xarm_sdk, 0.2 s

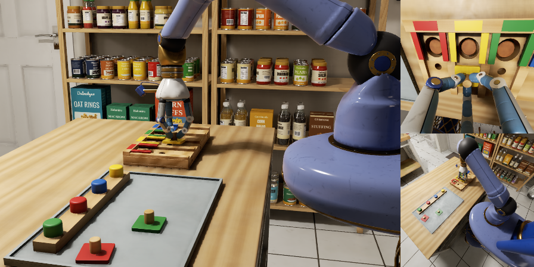R 528 -196 59, -4 14 -99, -49 -87 -10, 12, tips 0 -13 146, 11 6 146, -14 8 146. Base. Camera 227 916 384, 19 -94 -27, -98 -20 0
arm.set_servo_cartesian([527.7, -196.3, 59.3, -174.1, 5.6, -28.9])
arm.set_gripper_position(70)
arm.move_thumb(0.0, -12.9, 145.5)
arm.move_index(11.0, 6.3, 145.8)
arm.move_middle(-13.8, 7.9, 146.1)
base.move(0.0, 0.0, 0.0)

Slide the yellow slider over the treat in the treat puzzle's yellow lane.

arm.set_servo_cartesian([527.9, -199.9, 56.1, -174.9, 4.9, -29.0])
arm.set_gripper_position(0)
arm.move_thumb(0.0, 1.7, 137.3)
arm.move_index(-7.7, -2.1, 134.0)
arm.move_middle(6.4, -4.1, 132.4)
